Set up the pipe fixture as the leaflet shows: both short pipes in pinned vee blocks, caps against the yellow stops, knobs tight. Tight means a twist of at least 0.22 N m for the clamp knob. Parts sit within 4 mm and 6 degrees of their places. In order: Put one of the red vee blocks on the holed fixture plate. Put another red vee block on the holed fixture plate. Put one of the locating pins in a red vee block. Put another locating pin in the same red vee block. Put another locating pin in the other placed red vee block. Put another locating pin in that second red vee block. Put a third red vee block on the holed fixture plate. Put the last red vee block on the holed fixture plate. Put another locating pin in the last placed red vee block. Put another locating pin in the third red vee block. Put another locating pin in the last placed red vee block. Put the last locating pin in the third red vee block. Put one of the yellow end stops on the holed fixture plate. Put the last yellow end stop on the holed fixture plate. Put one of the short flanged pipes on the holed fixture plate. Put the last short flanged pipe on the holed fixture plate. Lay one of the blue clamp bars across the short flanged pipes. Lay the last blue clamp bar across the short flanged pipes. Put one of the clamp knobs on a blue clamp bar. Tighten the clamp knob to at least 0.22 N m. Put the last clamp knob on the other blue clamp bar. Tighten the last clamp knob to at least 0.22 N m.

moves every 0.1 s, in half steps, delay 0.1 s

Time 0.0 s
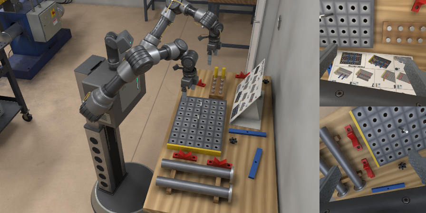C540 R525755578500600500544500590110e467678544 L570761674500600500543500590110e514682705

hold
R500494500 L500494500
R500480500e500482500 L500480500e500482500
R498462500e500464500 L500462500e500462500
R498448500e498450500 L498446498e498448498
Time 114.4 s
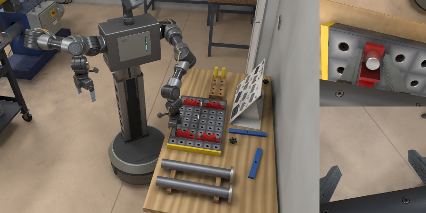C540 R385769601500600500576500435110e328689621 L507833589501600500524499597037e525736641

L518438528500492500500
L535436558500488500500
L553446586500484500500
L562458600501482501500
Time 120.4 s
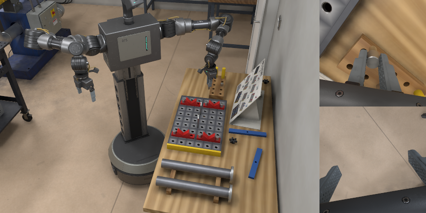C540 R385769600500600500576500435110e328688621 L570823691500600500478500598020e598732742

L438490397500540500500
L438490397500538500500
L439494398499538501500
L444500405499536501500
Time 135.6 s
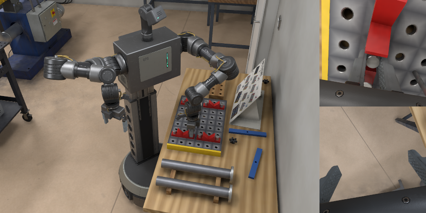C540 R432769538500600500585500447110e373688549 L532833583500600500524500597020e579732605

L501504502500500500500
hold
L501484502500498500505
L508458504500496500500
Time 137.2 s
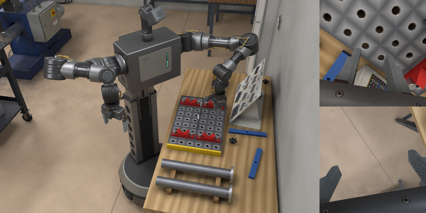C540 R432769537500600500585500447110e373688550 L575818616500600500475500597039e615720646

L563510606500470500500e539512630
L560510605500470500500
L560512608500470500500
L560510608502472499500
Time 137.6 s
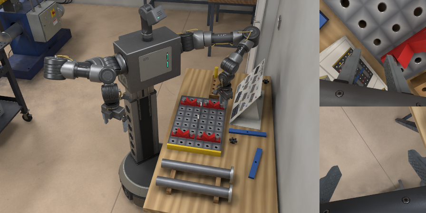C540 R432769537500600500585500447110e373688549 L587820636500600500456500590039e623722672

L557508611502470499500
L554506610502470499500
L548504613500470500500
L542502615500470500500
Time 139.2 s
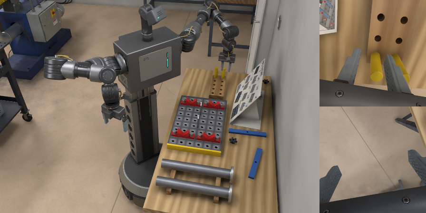C540 R432769537500600500585500447110e373688549 L604814729500600500405500530039e570716771

L500498558500486500500
L501500527
hold
hold
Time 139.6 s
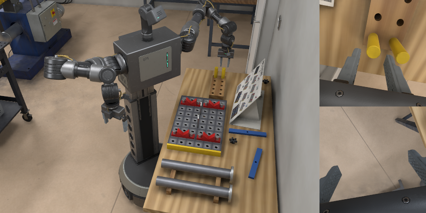C540 R432769538500600500585500447110e373688549 L604813736500600500403500524039e564715773

hold
L498520501
L498542501
L498556501
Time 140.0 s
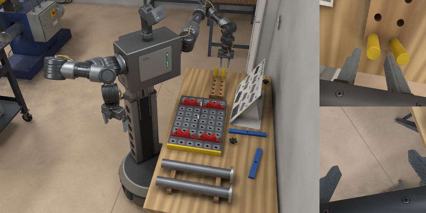C540 R432769537500600500585500447110e373688549 L603817736499600500403499524039e566717773

L499552498
L499542498e510532500
L499532498
L497518500
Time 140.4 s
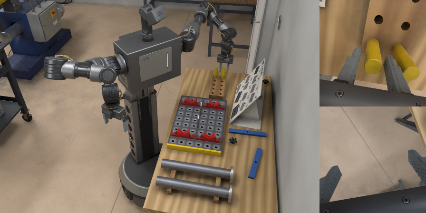C540 R432769538500600500585500447110e373689550 L603826736499600500403499524039e568723773

hold
hold
L500498500500498500461
hold
L500500500
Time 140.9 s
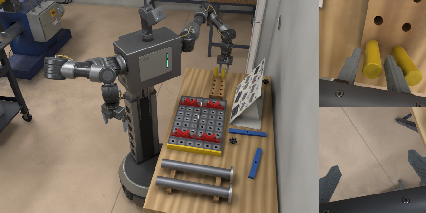C540 R432769538500600500585500447110e373688550 L603826736500600500403500524034e568723773

hold
L500498500
L500484500
L500466500
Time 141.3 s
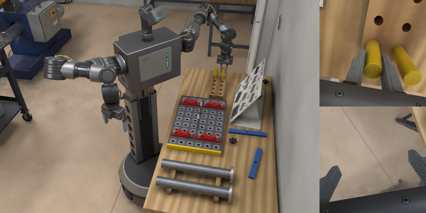C540 R432769538500600500585500447110e373689550 L603826736499600500403499524025e568723773

L500454500
L497454500
L499468498
hold
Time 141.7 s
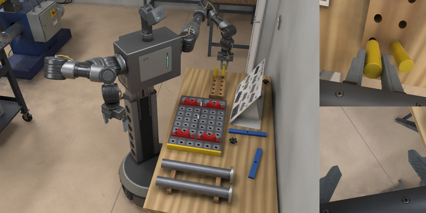C540 R432769537500600500585500447110e373688550 L603818736500600500403500523025e566718773

hold
hold
hold
L501488476
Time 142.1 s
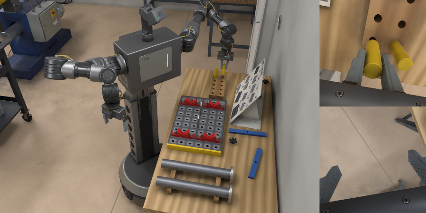C540 R433769538500600500585500447110e373688550 L603818736499600500403499523025e566718773

L504480446502496499500
L508484413500494500500e565510469
L510496390500492500500e586520458
L512506379500492500500e602530445
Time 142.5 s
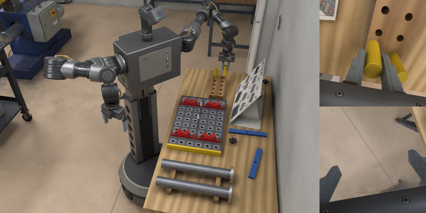C540 R432769538500600500585500447110e373688550 L604816725500600500402500521025e572718770

L512512379500492500500e608530430
L510512377500492500500e611520415
L507512380498492501500
L502512376498490501500
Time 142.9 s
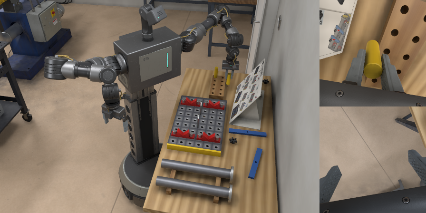C540 R432769538500600500585500447110e373688549 L607819699500600501401499515025e597724753

L502508376499490498500
L498504377499492498500
L493498381500492500500
L486494392500492500500
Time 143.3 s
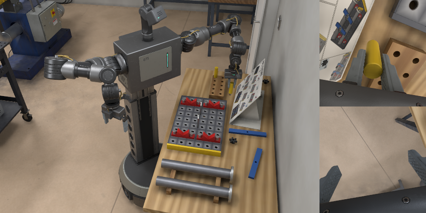C540 R432769538500600500585500447110e373688549 L607820676500600500400500509025e613734732

Re500500500 L481490405500492500500e546524400
L475484410500494500500e540500399
Re502498499 L467474404500494500500e538480381
Re501498502 L457468397500492500500e534468366
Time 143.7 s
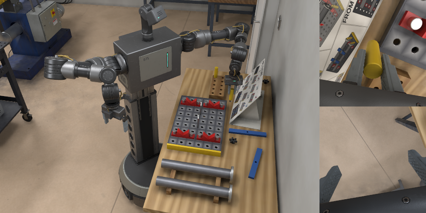C540 R432769538500600500585500447110e373688549 L602818657500600500400500504025e621736712

L447468394500492500500e525456361
L441468396500492500500e512442353
L432470401500492500500e501432352
L427474404500490500500e485426349
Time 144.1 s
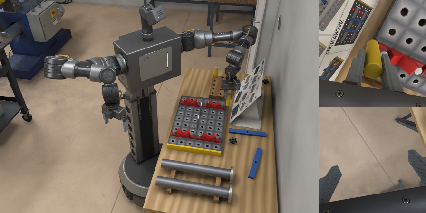C540 R432769537500600500585500447110e373688549 L593813640500600500400500499025e625729691

L424476407500490500500e473434353
L423478408500492500500e464450360
L418482412498492501500e458468373
L415482414498492501500
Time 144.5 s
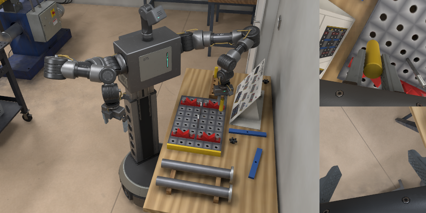C540 R432769537500600500585500447110e373688550 L577808620500600500400500493025e618716657

L411482420498492501500
L407484421500492500500
L405484422500492500500
L404486423500492500500e421484397
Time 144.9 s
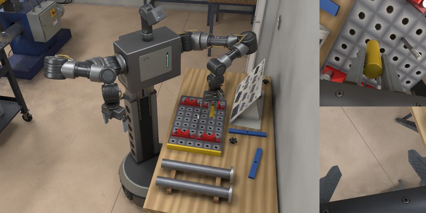C540 R432769538500600500585500447110e373688550 L560806604500600501401500487025e607713634

L403486426498492501500e417486408
L402486430498490501500e415490414
L400488431498490501500e411494420
L400494434500492500500e399482424
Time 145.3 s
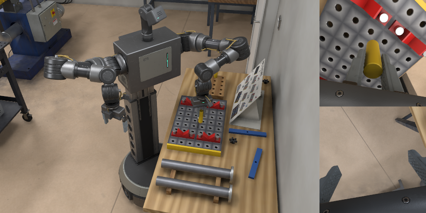C540 R432769537500600500585500447110e373688550 L541804590500600500402500481025e591711617

L400504434500492500500e393484429
L402518437499492498500e398502435
L413542444498492501500e411532442
L430560456498492501500
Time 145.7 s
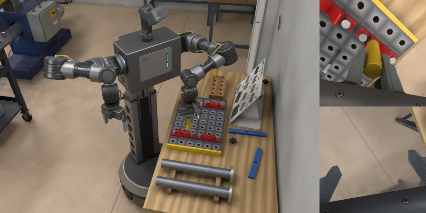C540 R432769537500600500585500447110e373688550 L524806579500600500403500476025e575710606

L461566473498494501500
L483556488
L498534497500498500500
hold
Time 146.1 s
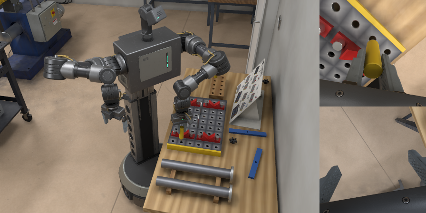C540 R432769537500600500585500447110e373688550 L516818574500600500404500473025e565719599

hold
hold
L501506502
L501516502499498498500
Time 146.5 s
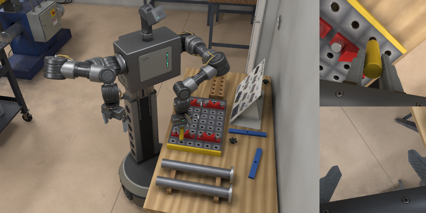C540 R432769537500600500585500447110e373688550 L517819574500600500404500472025e565721599

L500524500
L498526501
L500524500
L500520500
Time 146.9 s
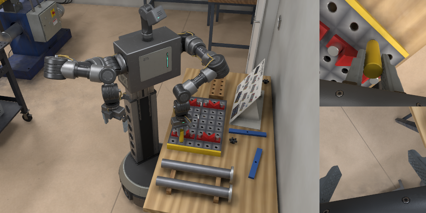C540 R432769537500600500585500447110e373688550 L517824574501600500404501472025e564725598

L500512500
hold
hold
L500502500500500500514
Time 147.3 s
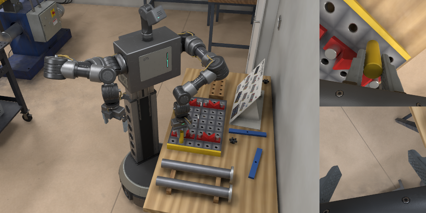C540 R432769537500600500585500447110e373688550 L517826574500600500404500472025e564726598

hold
hold
hold
L501484502
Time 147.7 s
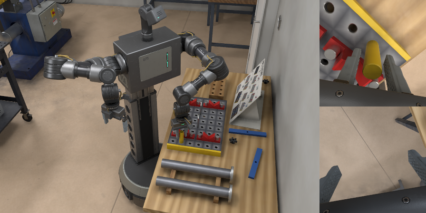C540 R432769537500600500585500447110e373688550 L517826574501600500404500472039e564727598

L501454502
L513428510500502500500
L534418527500504500500
L561426546501508502500e569432545
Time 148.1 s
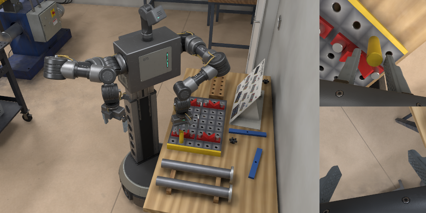C540 R432769537500600500585500447110e373688550 L518817575501600500404500472039e565721599

L583442560501508502500
L594458571501510502500
L596468577500510500500
L593474579500510500500
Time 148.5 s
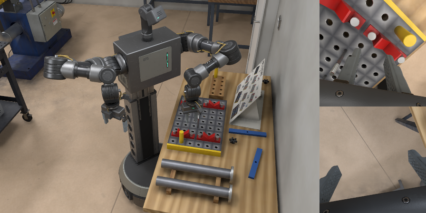C540 R432769537500600500585500447110e373688550 L535805588500600499402499479039e585709613

L592478581502508499500
L581482574502508499500
L565488560502506499500e555486566
L545494541503504500500
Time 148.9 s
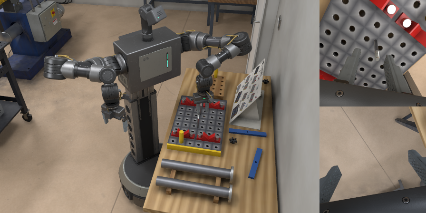C540 R432769538500600500585500447110e373688550 L551802602500600499401500484039e600706628

hold
L504500505
hold
L500500500
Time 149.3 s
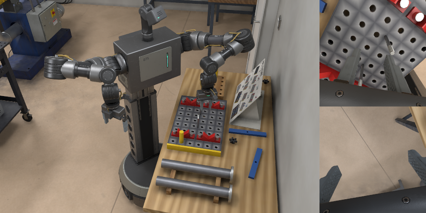C540 R432769537500600500585500447110e373688550 L554802604500600500401500485039e602706631

B501500501
B509500511
B523501528
R506502495 L505502496 B535501544
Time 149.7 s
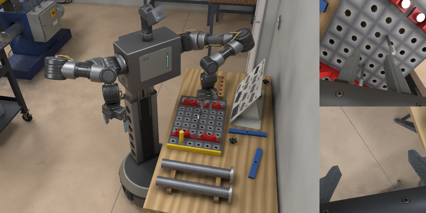C540 R435769536500600500585500448110e375688548 L555801605500600500401500483039e603706631

B538502548
B529501537
B515501519
hold
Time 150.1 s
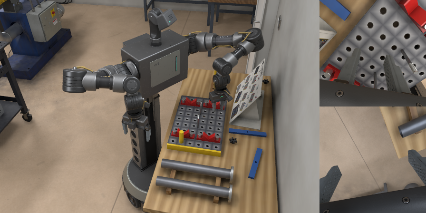C540 R461770519499600501591502458110e398688526 L572803602499600501404499471039e614706636

R474494520
hold
hold
L511508491
